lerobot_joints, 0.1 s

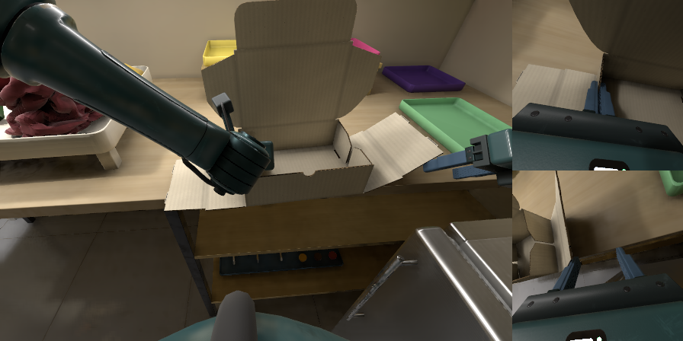R joints 108 102 -98 125 -87 62 -151, 404 -385 60, 58 25 -78, 1 -95 -30, 66. L joints 126 4 -126 117 -126 69 -53, 493 1 50, 82 0 -57, 1 -100 2, 2. Torso joints 258. Base. Head -4 42. Camera 113 -6 342, 74 -5 -67, -7 -100 0
{"right_j1.pos": 108.4, "right_j2.pos": 102.3, "right_j3.pos": -97.7, "right_j4.pos": 125.4, "right_j5.pos": -87.5, "right_j6.pos": 61.8, "right_j7.pos": -151.1, "right_grip.pos": 60, "left_j1.pos": 126.4, "left_j2.pos": 3.8, "left_j3.pos": -125.7, "left_j4.pos": 116.5, "left_j5.pos": -126.0, "left_j6.pos": 68.5, "left_j7.pos": -53.1, "left_grip.pos": 2, "t1.pos": 257.7, "forward.pos": 0.0, "left.pos": 0.0, "turn_left.pos": 0.0, "pan.pos": -4.0, "tilt.pos": 41.9}

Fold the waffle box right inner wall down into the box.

{"right_j1.pos": 108.9, "right_j2.pos": 100.5, "right_j3.pos": -97.1, "right_j4.pos": 121.6, "right_j5.pos": -79.9, "right_j6.pos": 63.9, "right_j7.pos": -153.7, "right_grip.pos": 60, "left_j1.pos": 126.3, "left_j2.pos": 3.2, "left_j3.pos": -126.0, "left_j4.pos": 116.1, "left_j5.pos": -126.0, "left_j6.pos": 68.9, "left_j7.pos": -53.4, "left_grip.pos": 0, "t1.pos": 257.6, "forward.pos": 0.1, "left.pos": 0.0, "turn_left.pos": 0.0, "pan.pos": -4.1, "tilt.pos": 41.9}
